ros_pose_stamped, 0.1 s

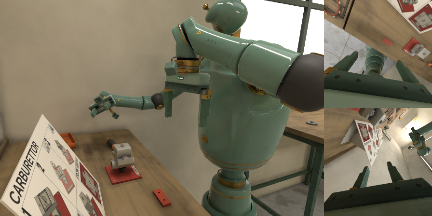R 565 -148 209, 13 99 -3, -87 13 48, 52. L 340 244 282, 0 0 -100, 50 -87 0, 110. Base. Camera 554 780 444, -26 -94 -23, -96 26 3
right_pose: {position: {x: 0.5649, y: -0.1475, z: 0.2094}, orientation: {x: -0.323, y: 0.640, z: 0.575, w: 0.394}}
right_gripper: {position: 0.0516}
left_pose: {position: {x: 0.3399, y: 0.2436, z: 0.2823}, orientation: {x: -0.966, y: -0.258, z: -0.001, w: 0.001}}
left_gripper: {position: 0.1098}
base: {forward: 0.0000, left: 0.0000, turn_left: 0.000}

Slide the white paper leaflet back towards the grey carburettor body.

right_pose: {position: {x: 0.5657, y: -0.1459, z: 0.2125}, orientation: {x: -0.314, y: 0.635, z: 0.585, w: 0.396}}
right_gripper: {position: 0.0545}
left_pose: {position: {x: 0.3396, y: 0.2436, z: 0.2825}, orientation: {x: -0.966, y: -0.258, z: -0.001, w: 0.001}}
